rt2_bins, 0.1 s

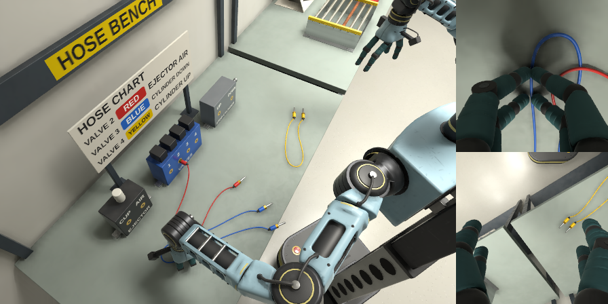R 404 -178 315, 0 0 -100, 0 100 0, 112, tips 19 -66 131, 19 66 131, -19 66 131, -19 -66 131. L 218 654 17, 1 10 -100, 100 -8 0, 0, tips 19 5 132, 19 -8 132, -19 -11 131, -19 7 131. Base. Camera -44 647 913, 49 -28 -82, -48 -87 1

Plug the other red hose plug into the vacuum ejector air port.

0 128 128 128 128 128 128 0 128 128 128 128 128 128 128 128 128 128 128 128 126 131 128 130 128 130 255 128 127 127 128 130 128 128 129 128 128 127 128 128 128 128
